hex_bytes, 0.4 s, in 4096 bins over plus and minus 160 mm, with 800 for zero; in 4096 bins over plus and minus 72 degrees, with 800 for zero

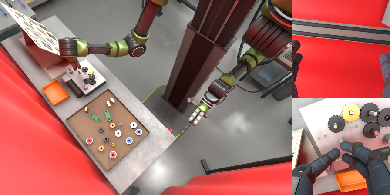R -340 887 609, 1 100 -1, 51 -1 -86, 0, tips 0 -10 145, 12 7 147, -12 7 147. L 239 786 235, -66 -7 -74, -5 100 -5, 126, tips 0 75 145, 12 -74 147, -12 -74 147. Base. Camera 1857, 6 90 43, 100 -7 0

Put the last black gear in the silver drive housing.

800800800800800800A688007238018008EB8018008EC801800800800800800800000800800800800800800800800800800800800
